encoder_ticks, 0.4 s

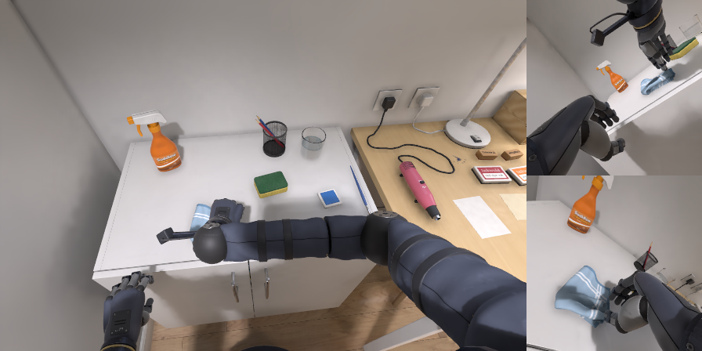R joints 47 7 -89 92 1 -90 95, 486 57 809, 16 -2 -99, 98 -14 17, 18, tips 15 30 124, 21 64 125, 4 63 125, -13 62 122, -28 64 109. L joints -46 5 0 122 -46 -7 51, 336 236 795, 56 3 -83, -83 -4 -56, 31, tips 15 -24 124, 21 -70 125, 4 -70 125, -13 -70 121, -28 -72 109. Torso joints 738. Camera 126 -8 1444, 63 -7 -77, -11 -99 0
2582,2130,1035,3094,2055,1019,3126,18,15,30,124,21,64,125,4,63,125,-13,62,122,-28,64,109,1519,2100,2050,3433,1522,1973,2628,31,15,-24,124,21,-70,125,4,-70,125,-13,-70,121,-28,-72,109,738

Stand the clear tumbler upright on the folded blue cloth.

2606,2155,1109,3117,2190,1015,3054,23,15,28,125,21,66,125,4,65,125,-13,66,122,-28,68,109,1519,2101,2050,3434,1523,1972,2628,31,15,-24,124,21,-70,125,4,-70,125,-13,-70,121,-28,-73,109,738
